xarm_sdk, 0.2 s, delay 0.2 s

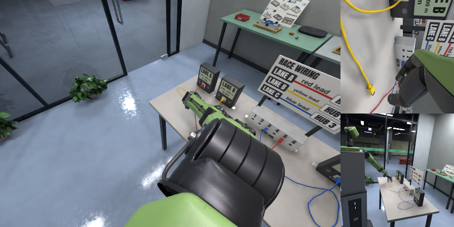R 146 -604 80, -76 35 -55, -43 -90 2, 20, tips 15 23 124, 15 72 125, 6 43 74, -10 41 66. Base. Head -54 52. Camera 94 -62 769, 36 -50 -78, -81 -58 0
arm.set_servo_cartesian([146.3, -604.4, 80.3, 178.2, 56.8, -27.0])
arm.set_gripper_position(173)
arm.move_thumb(15.3, 22.7, 124.4)
arm.move_index(15.1, 71.6, 125.2)
arm.move_middle(5.9, 43.0, 73.5)
arm.move_ring(-10.1, 40.5, 65.6)
base.move(0.0, 0.0, 0.0)
head.move(-54.3, 51.6)

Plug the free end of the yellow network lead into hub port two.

arm.set_servo_cartesian([115.9, -591.7, 38.5, 179.3, 57.1, -26.5])
arm.set_gripper_position(174)
arm.move_thumb(15.4, 22.8, 124.4)
arm.move_index(15.0, 71.1, 125.1)
arm.move_middle(5.8, 43.2, 73.9)
arm.move_ring(-10.1, 40.5, 65.7)
